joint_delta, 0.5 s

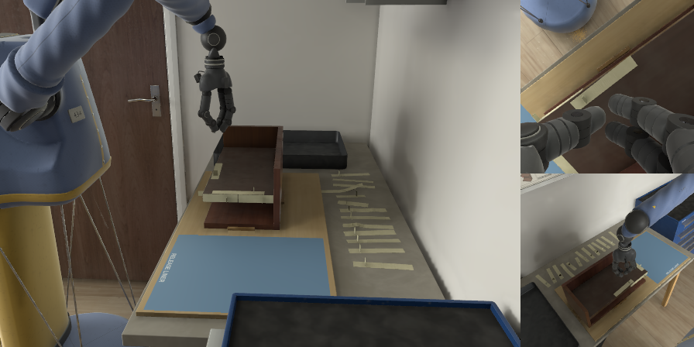R joints 130 22 -106 122 -70 30 139, 580 3 272, 1 0 -100, 63 78 1, 0, tips 0 -13 175, 15 11 178, -15 9 178. Torso joints 610. Base. Camera 815 -1462 649, -6 94 -34, 100 7 0

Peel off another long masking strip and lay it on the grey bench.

R502507482512518491333547t500476501i500524500m500524500 B500500500
